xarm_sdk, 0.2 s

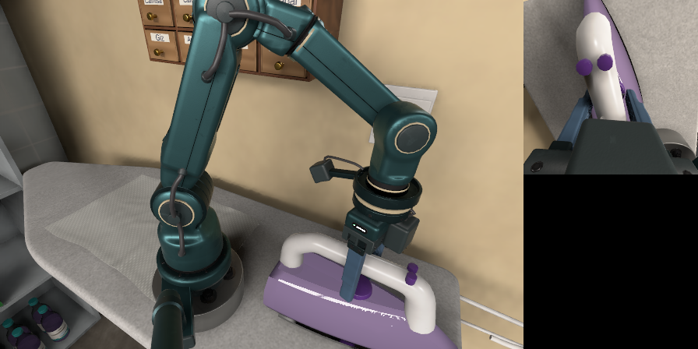R 222 -108 968, 0 0 -100, -89 -45 0, 43. Camera 23 -314 1307, 22 81 -54, 97 -26 0
arm.set_servo_cartesian([222.3, -108.5, 968.3, 179.9, -0.1, -63.2])
arm.set_gripper_position(455)

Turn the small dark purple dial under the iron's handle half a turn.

arm.set_servo_cartesian([222.4, -107.7, 968.3, 179.9, -0.1, -58.7])
arm.set_gripper_position(540)
